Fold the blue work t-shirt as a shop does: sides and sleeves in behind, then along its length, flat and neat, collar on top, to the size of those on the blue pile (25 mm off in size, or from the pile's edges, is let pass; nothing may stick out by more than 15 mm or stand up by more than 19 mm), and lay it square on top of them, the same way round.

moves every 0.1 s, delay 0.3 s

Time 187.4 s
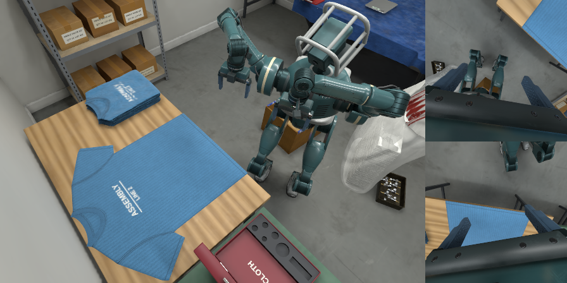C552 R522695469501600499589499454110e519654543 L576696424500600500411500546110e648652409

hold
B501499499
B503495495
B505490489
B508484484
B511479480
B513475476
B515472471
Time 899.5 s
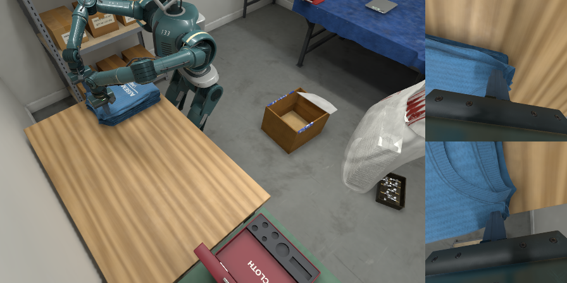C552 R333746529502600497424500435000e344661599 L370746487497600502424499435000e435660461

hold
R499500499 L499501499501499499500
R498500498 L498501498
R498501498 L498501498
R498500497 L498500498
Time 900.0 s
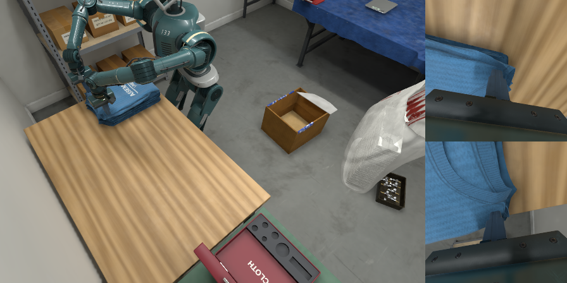C552 R333747529502600497424500435000e344661599 L370746487497600502424499435000e435660461

R498500497 L498500497
R498500497 L498500497
R499500498
L499500499
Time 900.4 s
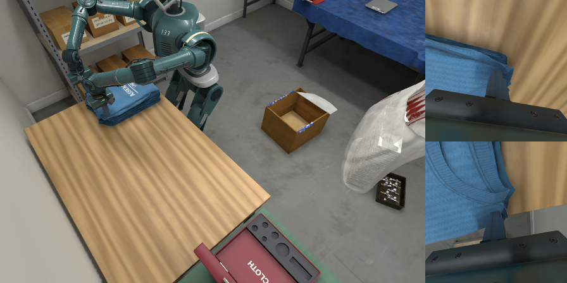C552 R332747528502600497424500435000e344662598 L369746486498600503424500435000e434661461

hold
hold
hold
R500498502 L501498502
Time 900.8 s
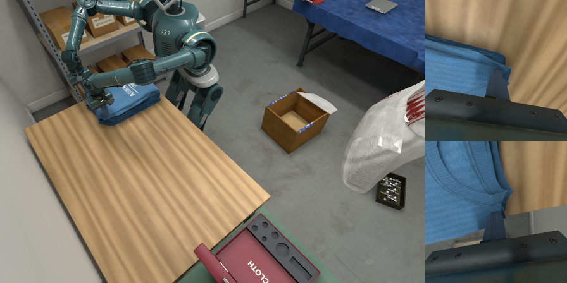C552 R331747527502600497424500435000e344662597 L369746485498600503424500435000e434661461

R501496503 L502496504499501500500
R503497504 L503497505
R505500505 L504500505
R504503504 L504502503
R502504502 L502504502
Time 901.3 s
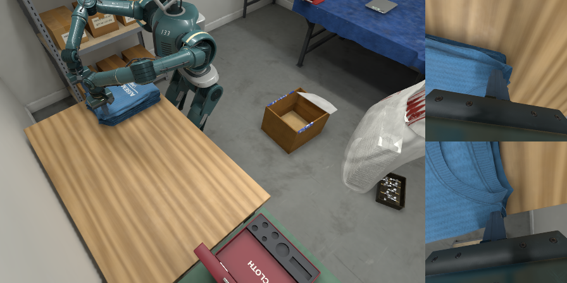C552 R332746528502600497424500435000e344662598 L369745486498600502424500435000e434660462

R500504501 L501504501
R500504500 L500504500
hold
hold
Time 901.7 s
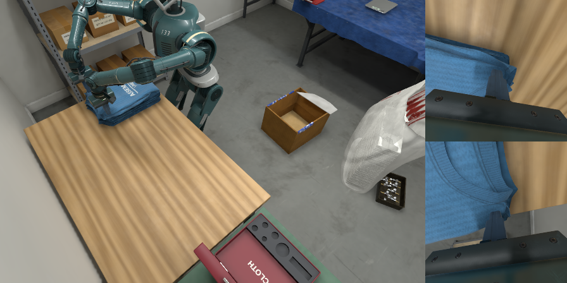C552 R333747529502600497424500435000e344661599 L370746487498600502424500435000e435660462

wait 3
R499500499501500500500 L500501499501500501500
R499501498 L499501498
R499501498
R498500498 L498500498500499500500
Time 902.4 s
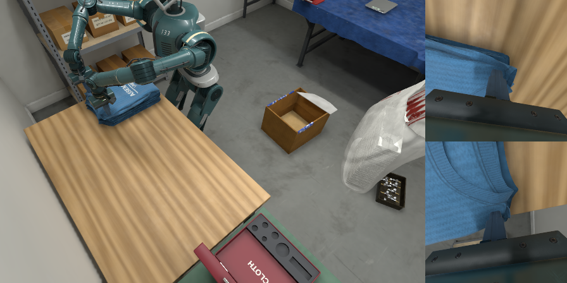C552 R333748529502600497424500435000e344662599 L370747487498600502424500435000e434661462

R498500497 L498500498
R498500497 L498500497
R498500498 L498500497
R499500498
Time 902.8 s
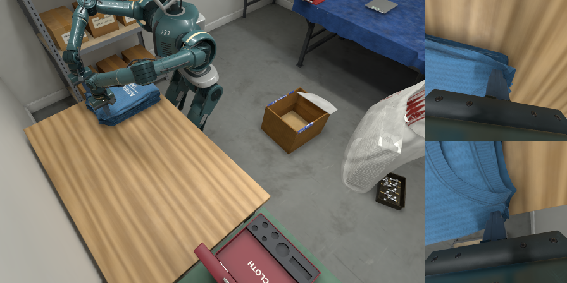C552 R332748528502600498424501435000e344662598 L370747486497600503424500435000e435661461

L499500499
hold
hold
hold
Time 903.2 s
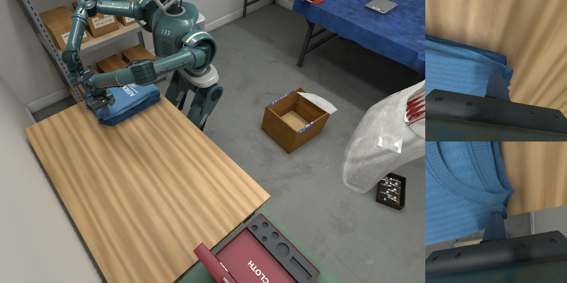C552 R332748528502600498424501435000e344663597 L369747486497600503424500435000e435661461

hold
L500501500
R499501500
hold
R500501500
L500501500
R500501500
L500501499
R499501499 L499501498
R499501498
R499501497 L498501498
